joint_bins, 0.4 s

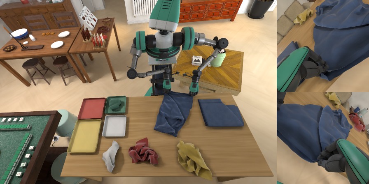R joints 55 22 -99 121 10 -97 100, 306 38 28, 0 0 -100, 100 0 0, 0, tips 16 44 125, 23 55 126, 3 50 125, -12 47 122, -27 49 109. L joints 2 80 -37 132 22 -43 55, 355 241 28, 0 0 -100, -97 26 0, 0, tips 14 -52 123, 23 -53 126, 1 -50 127, -13 -47 122, -28 -49 109. Torso joints 286. Base. Camera 1131 -152 1108, -61 -8 -79, -1 100 -9

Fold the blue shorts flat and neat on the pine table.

128 128 128 128 128 128 128 0 128 128 128 128 128 128 128 128 128 128 128 128 128 128 128 128 126 127 126 126 129 127 0 128 128 128 128 128 128 128 128 128 128 128 128 128 128 128 128 128 128 128
